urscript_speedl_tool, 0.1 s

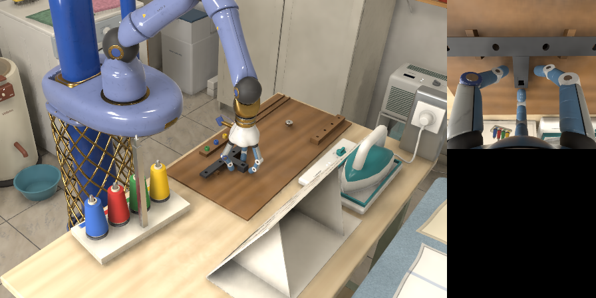R 88 889 1133, 0 100 0, 93 0 37, 50, tips 0 -33 146, 28 17 147, -29 17 146. Base. Camera 916, 2 59 80, 100 -4 0

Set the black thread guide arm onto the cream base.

speedl(in_tool([0.000, 0.000, 0.000, 0.00, 0.00, 0.00]), a=5)
rq_move(180)
set_thumb([0.000, 0.020, 0.000])
set_index([-0.020, -0.010, 0.000])
set_middle([0.020, -0.010, 0.000])
set_base([0.000, 0.000, 0.00])
